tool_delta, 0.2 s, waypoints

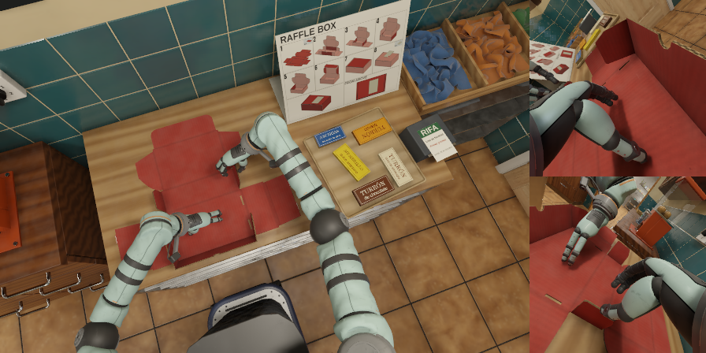R -90 910 300, -10 98 -17, -97 -13 -22, 29, tips 13 19 104, 18 61 105, 4 60 105. L -175 987 151, 0 100 0, -88 0 -48, 81, tips 13 10 103, 18 -88 104, 2 -89 106. Base. Camera 1010, 0 95 30, 100 -1 0

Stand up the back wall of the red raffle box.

R484491527500498498501t500500500i500500500m500500500 L507493510500500500500t499500500i500500500m501500500 B500500500
